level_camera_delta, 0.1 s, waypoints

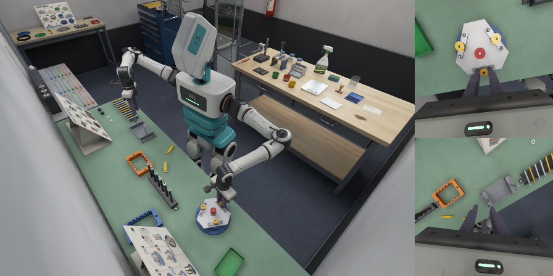R -443 824 1054, 0 100 0, 2 0 100, 37. L 71 1002 532, 0 100 0, -60 0 80, 24. Base. Camera 1935, 0 71 70, 100 0 0

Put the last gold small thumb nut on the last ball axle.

R500500499500502500500 L501499500500419500508 B499500500
